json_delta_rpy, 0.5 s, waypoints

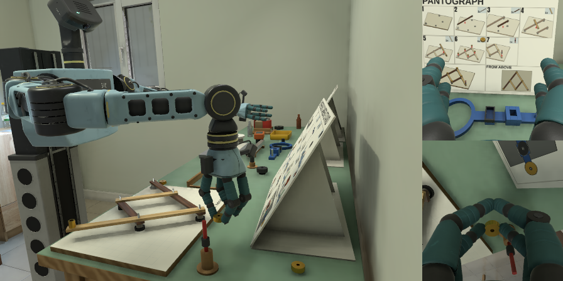R 594 -331 62, 1 -1 -100, 80 -60 1, 0, tips 19 -4 130, 19 7 131, -19 16 131, -19 -17 131. L 646 464 165, 98 -14 -13, -14 -99 0, 112, tips 19 66 131, 19 -66 131, -19 -66 131, -19 66 131. Base. Camera 701 -894 326, -22 95 -20, 98 21 -5

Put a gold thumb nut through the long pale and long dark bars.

{"right": {"position": {"x": -56.5, "y": 62.1, "z": 5.9}, "rotation": {"roll": 0.2, "pitch": 0.6, "yaw": 22.1}, "thumb": {"thumb_x": 0.0, "thumb_y": 9.1, "thumb_z": -4.4}, "index": {"index_x": 0.0, "index_y": -14.3, "index_z": -7.3}, "middle": {"middle_x": 0.0, "middle_y": -15.6, "middle_z": -6.8}, "ring": {"ring_x": 0.0, "ring_y": 15.0, "ring_z": -5.6}}, "left": {"position": {"x": -0.1, "y": 0.4, "z": 0.2}, "rotation": {"roll": 0.1, "pitch": 0.4, "yaw": -0.3}}}
